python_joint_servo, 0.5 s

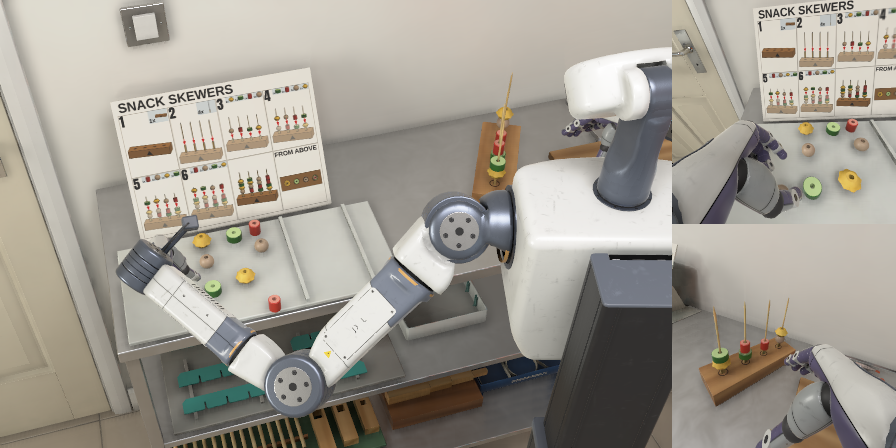R joints 74 56 -85 115 -117 36 -124, 535 -93 153, -3 48 -88, 94 32 14, 96, tips 15 -12 123, 21 106 124, 4 106 125, -13 107 122, -28 104 102. L joints -36 40 75 86 84 -78 -6, 242 695 101, 30 -41 -86, -80 -60 0, 25, tips 15 -19 124, 15 -75 125, 7 -44 74, -10 -40 66, -21 -39 59. Torso joints 730. Base. Camera -840 372 1261, 72 3 -69, 2 -100 -1
right.servo_j([1.290, 0.980, -1.475, 2.012, -2.049, 0.632, -2.160])
right.gripper.move(0.096)
right.move_thumb(0.015, -0.012, 0.123)
right.move_index(0.021, 0.106, 0.124)
right.move_middle(0.004, 0.106, 0.125)
right.move_ring(-0.013, 0.107, 0.122)
right.move_little(-0.028, 0.104, 0.102)
left.servo_j([-0.636, 0.701, 1.309, 1.500, 1.463, -1.354, -0.103])
left.gripper.move(0.025)
left.move_thumb(0.015, -0.019, 0.124)
left.move_index(0.015, -0.075, 0.125)
left.move_middle(0.007, -0.044, 0.074)
left.move_ring(-0.010, -0.040, 0.066)
left.move_little(-0.021, -0.039, 0.059)
torso.move(0.730)
base.move(0.000, 0.000, 0.000)

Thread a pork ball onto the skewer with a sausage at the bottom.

left.servo_j([-0.606, 0.707, 1.294, 1.331, 1.471, -1.328, -0.251])
left.move_ring(-0.010, -0.041, 0.065)
